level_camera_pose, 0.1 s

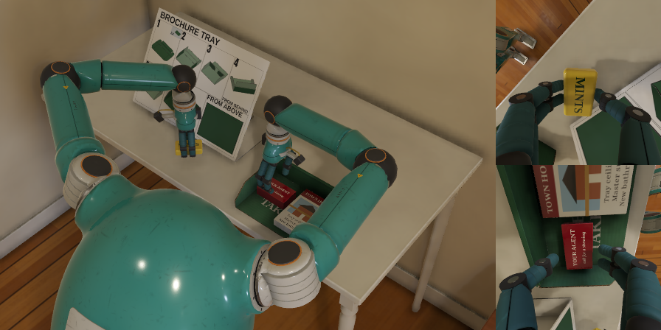R 69 1298 1256, 0 100 0, -65 0 -76, 58, tips 0 -38 145, 12 37 146, -12 37 147. L -171 1308 1392, 0 100 1, -8 -1 100, 39, tips 0 29 145, 12 -26 146, -12 -27 146. Base. Camera 1369, 0 70 71, 100 0 0
R517825564500600500435500424058t500500500i500500500m500500500 L457827598500600501492499600039t500500500i500500500m500500500 B500500500

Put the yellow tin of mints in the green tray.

R526819559500600500435500424059 L465820592500600500504500600024t500472489i500523492m500522493
